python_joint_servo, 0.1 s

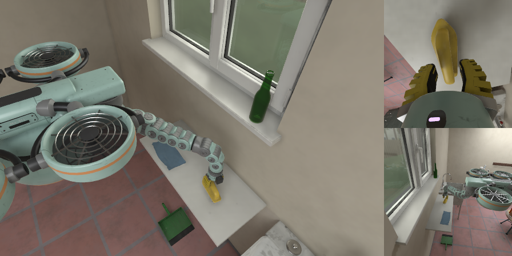R joints 28 24 14 2 7 -28 -132, 558 -352 970, -2 1 -100, 97 -23 -2, 44. Torso joints 752. Camera 113 -753 1961, 42 56 -71, 81 -59 2
arm.servo_j([0.484, 0.427, 0.237, 0.038, 0.126, -0.494, -2.296])
arm.gripper.move(0.044)
torso.move(0.752)

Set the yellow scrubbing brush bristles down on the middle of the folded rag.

arm.servo_j([0.638, 0.433, 0.137, 0.011, 0.071, -0.454, -2.257])
arm.gripper.move(0.042)
